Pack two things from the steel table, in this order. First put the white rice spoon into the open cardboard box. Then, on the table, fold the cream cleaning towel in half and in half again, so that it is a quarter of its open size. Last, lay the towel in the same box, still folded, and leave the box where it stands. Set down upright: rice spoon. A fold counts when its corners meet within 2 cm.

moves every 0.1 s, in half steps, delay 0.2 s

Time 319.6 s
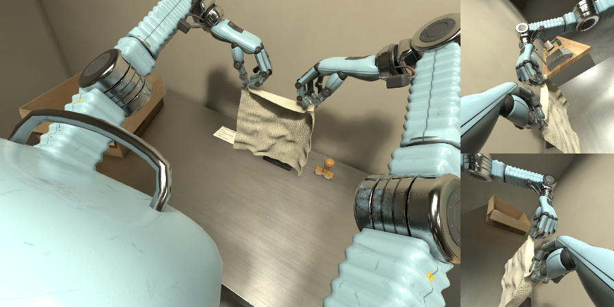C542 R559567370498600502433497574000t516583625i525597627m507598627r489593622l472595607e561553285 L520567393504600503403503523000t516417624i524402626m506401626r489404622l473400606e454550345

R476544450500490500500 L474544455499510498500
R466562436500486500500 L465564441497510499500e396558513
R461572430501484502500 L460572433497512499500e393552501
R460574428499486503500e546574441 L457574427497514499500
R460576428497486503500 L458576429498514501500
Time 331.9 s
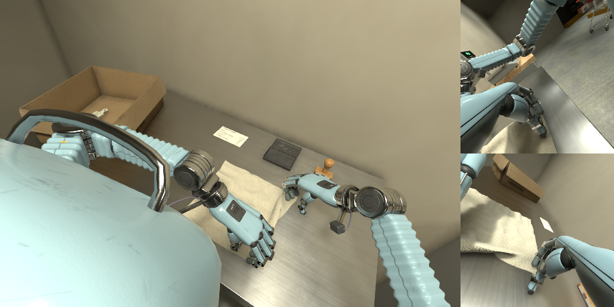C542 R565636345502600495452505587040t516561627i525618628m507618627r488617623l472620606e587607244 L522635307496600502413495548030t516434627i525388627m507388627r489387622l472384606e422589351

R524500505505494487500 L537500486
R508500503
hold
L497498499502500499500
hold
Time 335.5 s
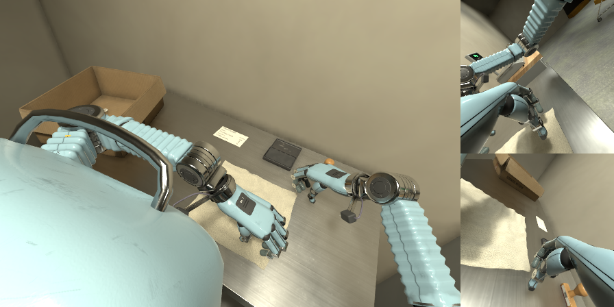C542 R571628348510599499451506587031t516567627i525614627m507615627r488613623l472616606e588602247 L526626310498599510408494540037t516437627i525383628m507384627r488383622l472380606e425583351

R479496477502540505500 L445494588495448498500
R479498477502540505500 L445496589495448498500
R479500477502540505500 L446496587497448497500
R476502476501540506500 L450498581498448496500
R474504476502540505500 L456502574498446496500
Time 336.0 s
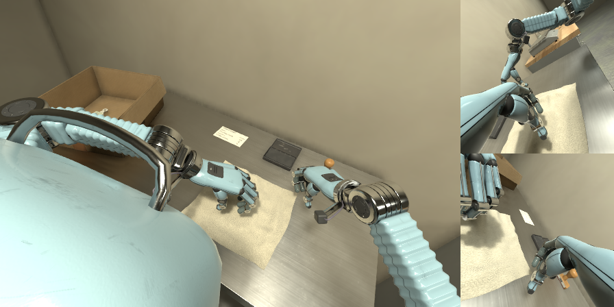C542 R566625343506600498485503599037t516562627i525616627m507616627r488617623l472619606e590602239 L511623333497600503400497493037t516437627i525384627m507384627r488383622l472380606e401578344

R468508477502538504500 L467510560499448498500e485498491
R462512477501536502500 L478516545500450500500e504510505
R457516477500536500500 L488520533500452500500e524524516
R454516479500534500500 L496522526502454499500
R452520480498532501500 L498522521503454501500
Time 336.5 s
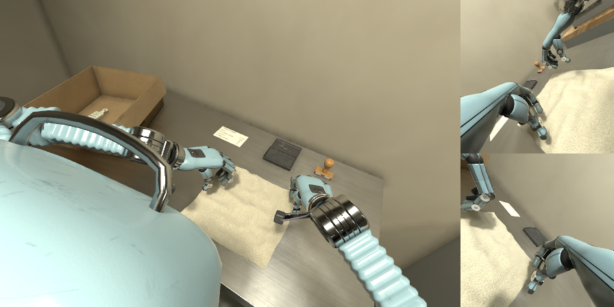C542 R558627336501600499522500598037t516562627i525616627m507616627r488617623l472619606e589606239 L501625351500600500415499447037t516437627i525384627m507384627r488383622l472380606e393576340

R455520483498528501500 L500520520501456502500
R463516486498522501500 L500518515501466502500
R474510490497514499500 L500514511501476502500
R487506495497506499500 L502508504501486502500
hold
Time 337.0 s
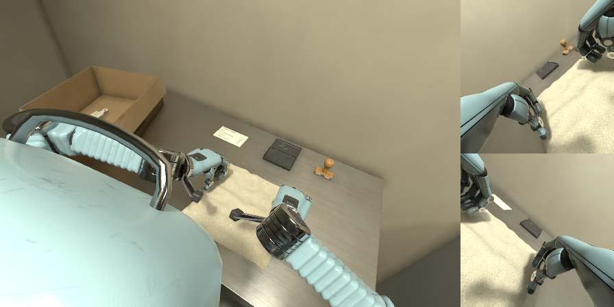C542 R546631331501600501549499587037t516562627i525616627m507616627r488617623l472619606e582613252 L500630357500600500443500418037t516437627i525384627m507384627r488383622l472380606e404585345

hold
hold
R501502497 L501502497
R507512495 L506514493502500499500
R510520493503500501500 L508526488
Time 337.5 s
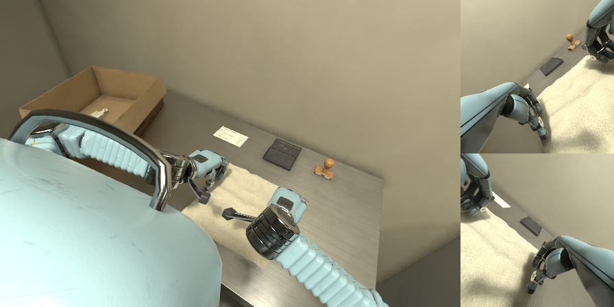C542 R545632331501600500551500586037t516562627i525616627m507616627r488617623l472619606e581614254 L500631358499600500449500414037t516437627i525384627m507384627r488383622l472380606e407587347

R508522494 L507528490502500499500
R503520497 L505516496
R501514497 L500502500
L498498501
R499502498 L499502498
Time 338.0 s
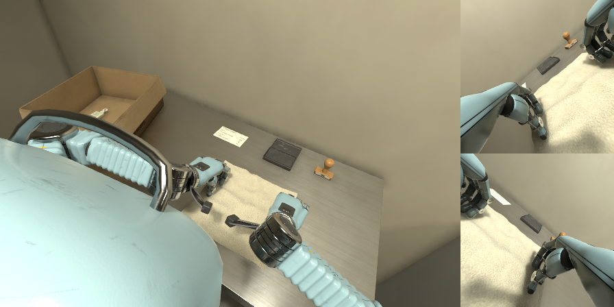C542 R546636329501600501551499586037t516562627i525616627m507616627r488617623l472619606e581616250 L502636356500600501449501414037t516437627i525384627m507384627r488383622l472380606e409592347

R500504500 L499506498
R500506500 L500504500
L500504500
Ri500501500
Ri500500501r500495500l500496500 L500504500t500499500r500505500l500505500
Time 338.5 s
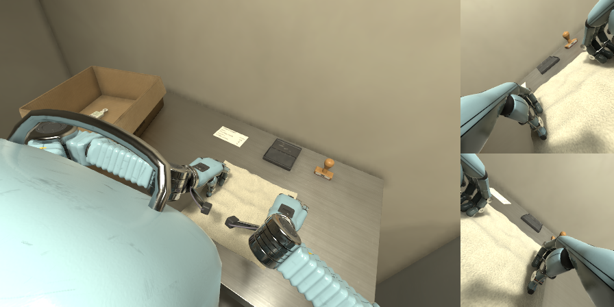C542 R547637329501600501551499586038t516562627i525616627m507616627r488617623l472619606e581617249 L501637356500600501449501414037t516437627i525384627m507384627r488383622l472380606e409592347

Rt500503500i500498500m500499500r500494500l500494500 Lt500497500i500502500m500501500r500506500l500506500
Rt500506500i500496500m500498500 L500506500t500494500i500504500m500502500
R500508500t500507499i500495499m500497499 Lt500492499i500505500m500503500
Rt501506499i500495500m500497500r500498500l500498500 Lt500493499i500505500m500503500r500502500l500501500
Rt501506499i500494500m500495500r500494500l500495500 Lt500494499i500505500m500505500r500504500l500504500
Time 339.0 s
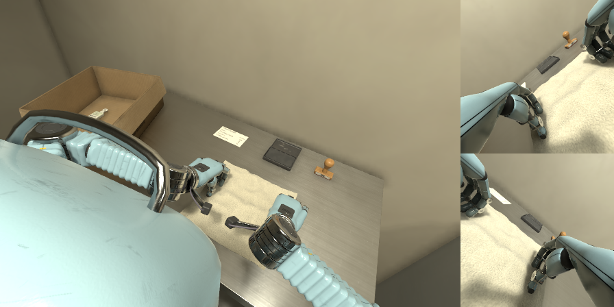C542 R547637329501600501551499586034t516564627i525614627m507615627r489612623l472614606e581617249 L501637356500600501449501414033t516434627i525385627m507385627r489389622l472386606e409592347

Rt500505499m500495500l500495500 Lt500496499i500504500r500504500
R499506498t500506499i500495500m500495500r500495500l500495500 Lt500496499i499504500m500504500r500504500l500504500
Ri500496500r500497500 L499506498t500496501i499504500m500503500l500503500
Rt500504500m500497500r500497500l500497500 Lt500496501r500502500
R499506498t500503501i500497500 Li500502500m500502500r500502500l500502500
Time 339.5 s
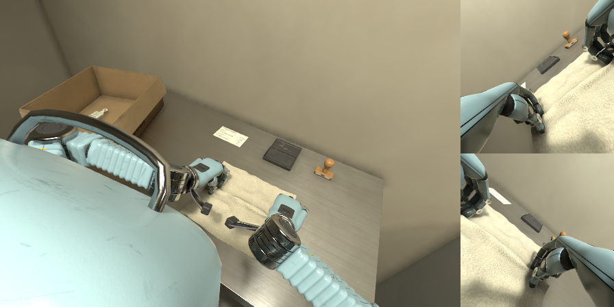C542 R547637330501600501551499586018t516573626i525606626m507608627r489605623l472608606e581617249 L501637356500600502449502414018t516426625i525392627m507391627r489393622l472390606e409593347

Rm500498500r500498500l500498500 Lt501498498i500506500m500506500r500503500l500503500
Rt500504498i499494500m500494500r500494500l500494500 Lt501496498m500506500r500506500l500506500
Lt500496498i500505500r500506500l500506500
Lt500497499m500502500
Ri500497500 L500506500
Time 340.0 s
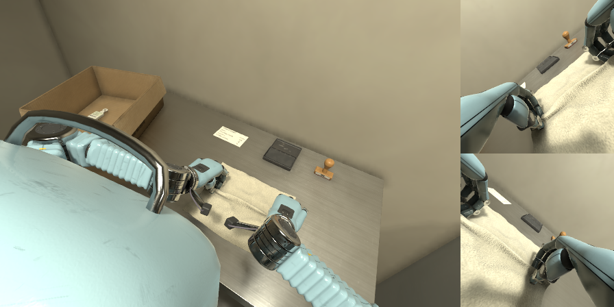C542 R546637329501600501551499586006t516579626i524601626m507603627r489601623l472603606e581617249 L501637356500600501449501414005t517419625i524399626m507397627r489398622l472395606e409593347

Rt500503499r500499500 Lm500501500
R502508499m500497500 Li500502500m500501500
L500508500t500498499
R499510498l501499500
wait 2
R500506500 L499502498
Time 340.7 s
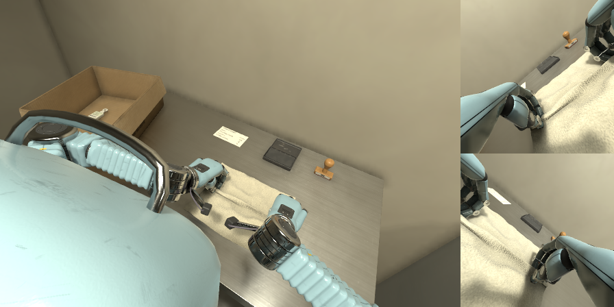C542 R546637329501600501551498586003t516580625i524599626m507601627r489596623l473599606e581617249 L501637356500600502449502414002t516418624i524400626m507399627r489402622l472399606e409593347

R500484500 L499482498
R500458500498498501500 L502456499
R498436501498498501500 L502434499497500499500
R497428499e511444530 L501428497
R497426499498500501500e518420527 L501428497
R499426498e520408522 L501426497
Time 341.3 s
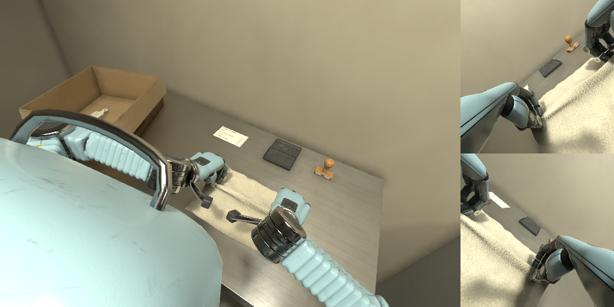C542 R546629329500600500551500586000t516582625i524598626m507599627r489596623l473599606e582613253 L502629356501600501449501414001t516418624i524400627m507399627r489402622l472399606e409588347

R498424496e519406514 L499422494498500501500
R497424493e514406507 L497422493
R496434491e511418500 L496434491
R497452493498498501500e505438498 L497452493
R498474496e503464497 L498476496
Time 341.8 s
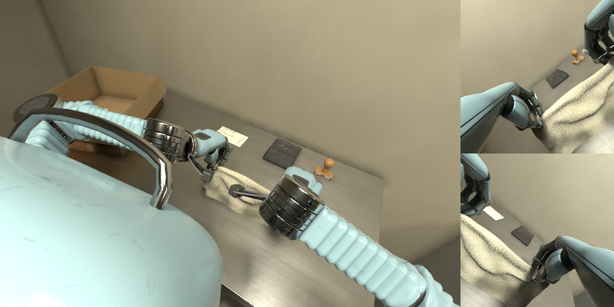C542 R546609329500600500551500586000t516582625i524598626m507599627r489596623l473599606e587589258 L502608355500600499449500414001t516418624i524400627m507399627r489402622l472399606e411576348

R500490500500500500500 L499492498
R500498500
hold
hold
hold
